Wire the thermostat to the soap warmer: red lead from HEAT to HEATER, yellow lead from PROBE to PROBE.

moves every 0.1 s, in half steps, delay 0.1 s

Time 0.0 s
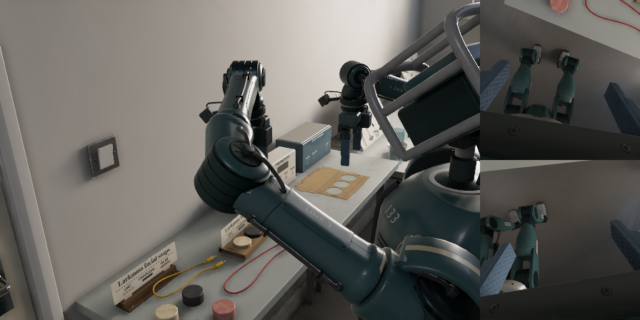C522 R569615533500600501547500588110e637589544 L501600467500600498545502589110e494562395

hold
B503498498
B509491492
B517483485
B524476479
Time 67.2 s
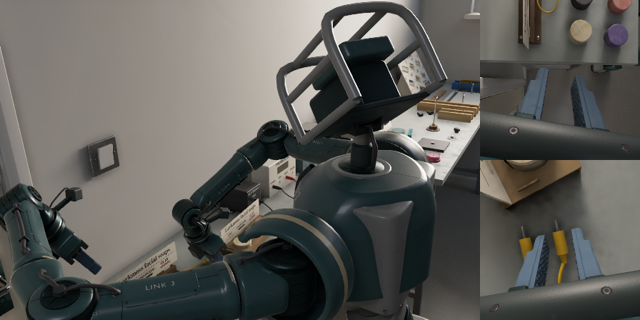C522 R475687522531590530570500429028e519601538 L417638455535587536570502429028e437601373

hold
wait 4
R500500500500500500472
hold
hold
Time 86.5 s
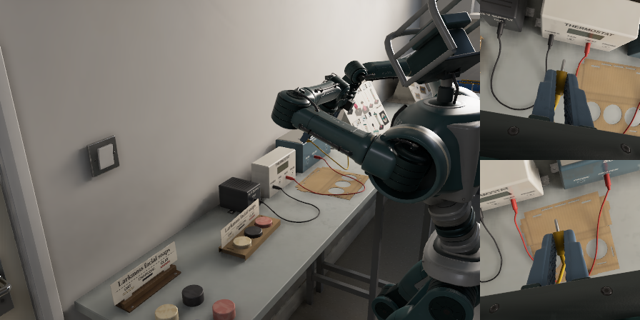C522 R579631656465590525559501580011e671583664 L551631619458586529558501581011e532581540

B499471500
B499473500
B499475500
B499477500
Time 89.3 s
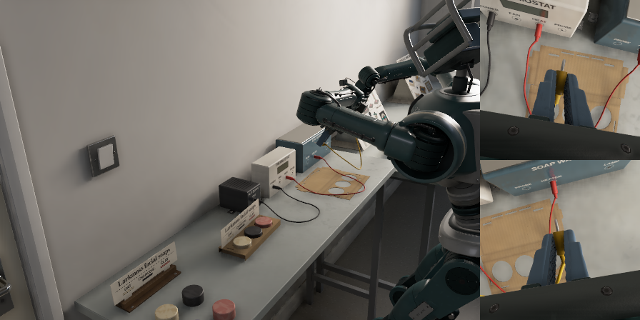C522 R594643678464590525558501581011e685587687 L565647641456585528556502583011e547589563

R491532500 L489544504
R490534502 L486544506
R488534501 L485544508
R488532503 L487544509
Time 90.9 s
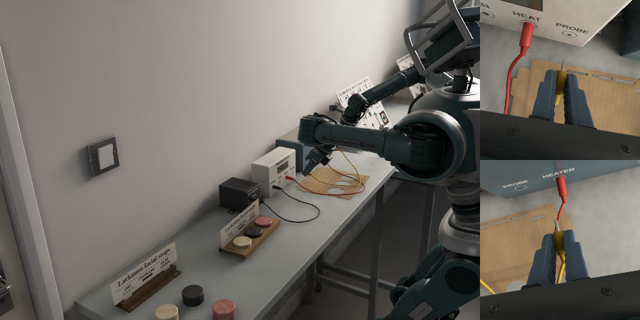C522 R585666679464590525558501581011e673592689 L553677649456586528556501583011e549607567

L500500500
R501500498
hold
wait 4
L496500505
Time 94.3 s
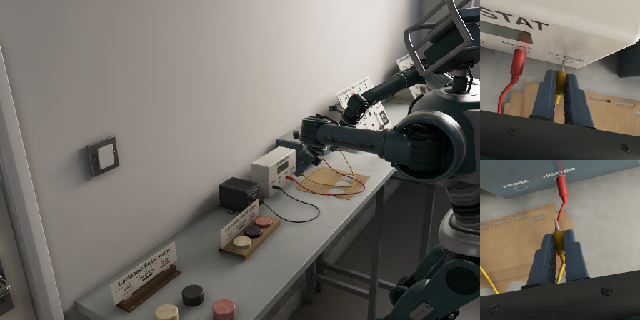C522 R585666679464590525558501581011e673592689 L546679654456586528556502583011e550608569

hold
L496498503501500503500
hold
hold
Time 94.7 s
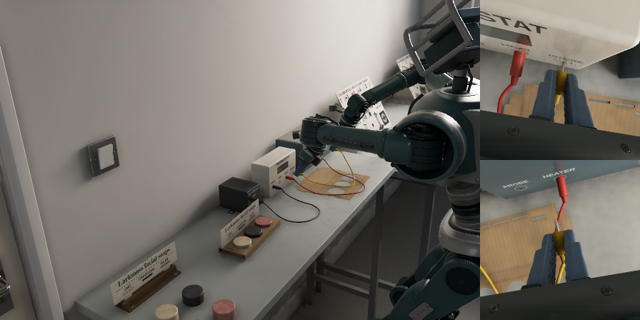C522 R585666679464590525558501581011e673592689 L546679654456586528556502583011e550608569

hold
L497498501
hold
L495498502
L494498504
L494498504
L494498504
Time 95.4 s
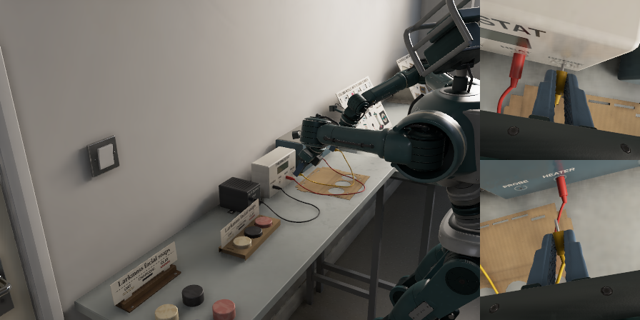C522 R585667679464590525558501581011e673592689 L545679654456586528556502583011e550608570

hold
L495496502
L494496504
hold
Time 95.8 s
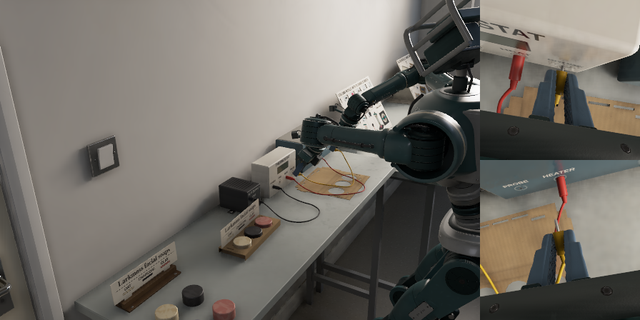C522 R585666679464590525558501581011e673592689 L545679655457586527556502583011e551608570

L494498504
L491498505
L491498505
L490498506
hold
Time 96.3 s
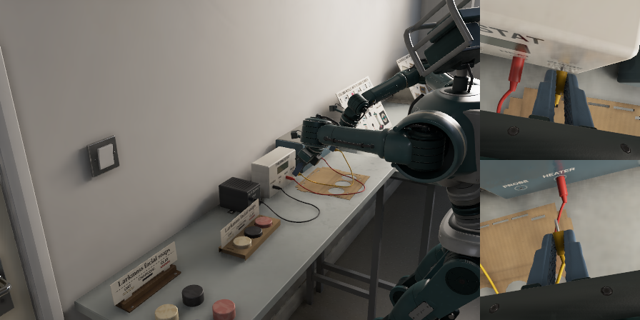C522 R585666679464590525558501581011e673592689 L545679655457586527556502583011e551609570

L490498506
hold
L488498507
hold
L489498508
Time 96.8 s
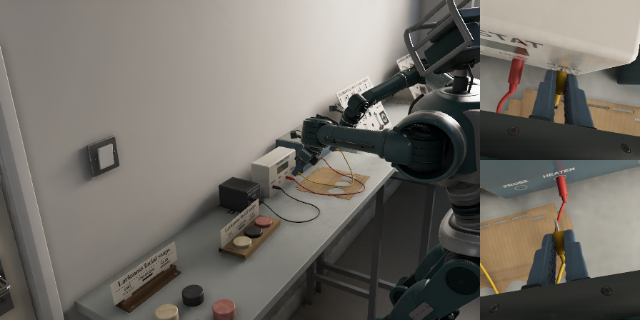C522 R585666679464590525558501581011e673592689 L544679655457586527556502583011e551609570

L489498508
L489498508
hold
L487498509
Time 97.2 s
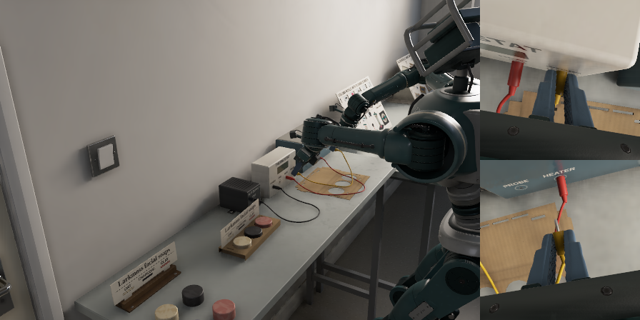C522 R585666679464590525558501581011e673592689 L544679655457586527556502583011e551609570

hold
L499502502500500500500
L499500502502500501500
hold
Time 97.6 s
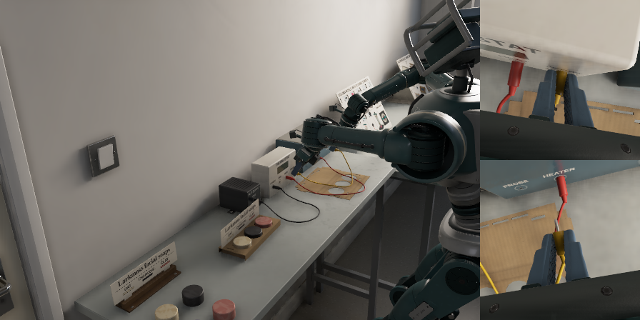C522 R585667679464590525558501581011e673592689 L544679655457586527556502583011e551609570

hold
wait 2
L499498502501500503500
L499498502503500504500
hold
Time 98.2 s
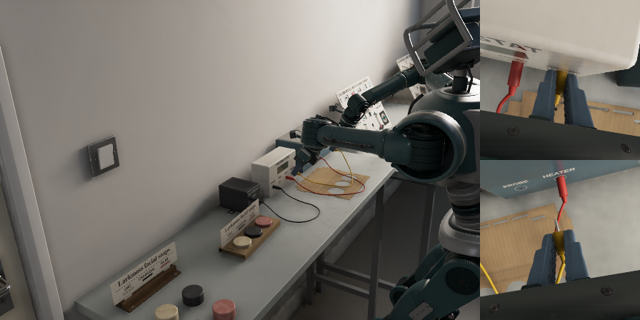C522 R585667679464590525558501581011e673592689 L544679655456586527555502583011e551609570

hold
L500498500
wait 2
L502498501
hold
L503498499
hold
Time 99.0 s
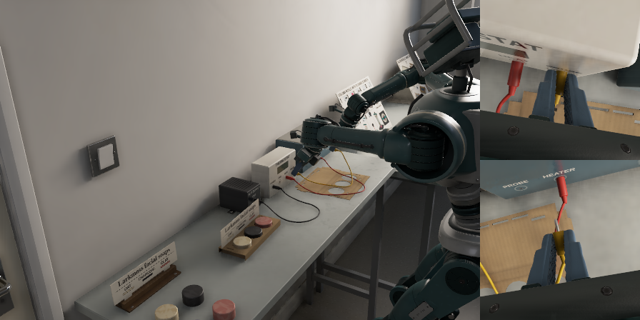C522 R585667679464590525558501581011e673592689 L544679655456585528555502583011e551609570

hold
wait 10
L504498497500500500514
L504498497500500500513
L503498499
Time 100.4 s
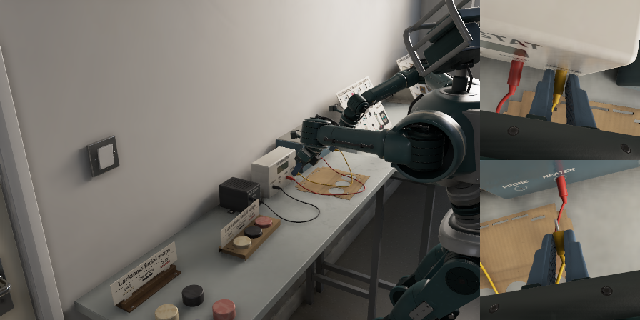C522 R585666679464590525558501581011e673592689 L545679655456585528556502583023e551609570

hold
L503498499
R500502500 L506490496
R498502499 L507482495
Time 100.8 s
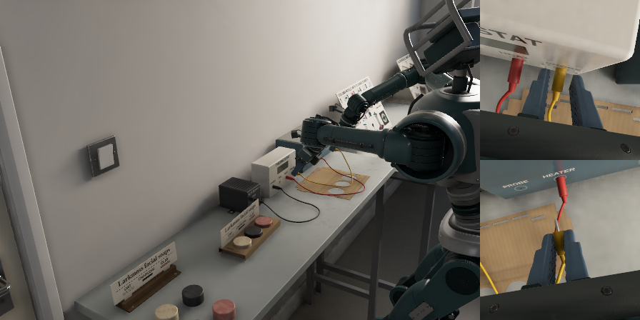C522 R585667679464590525558501581011e673592689 L545677655456585528556502583024e551608570

R496504498 L511480492
R496504498 L511478492
R496504498 L513476491
R494504499 L513474491
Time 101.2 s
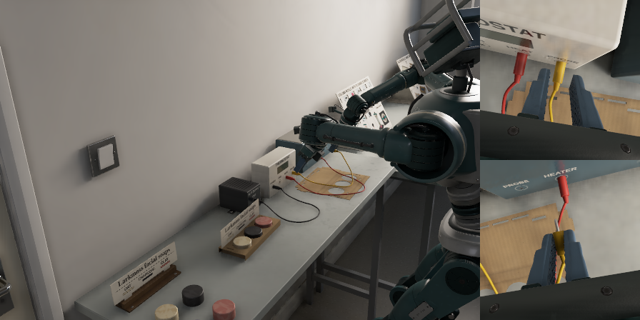C522 R584668678464590525558501581011e672593689 L548673653456585528556502583024e549605568

R492506498 L513474491
R493508497 L511472490
R493510497 L513470491500502500500e496476494
R488510497 L512472488500506500500
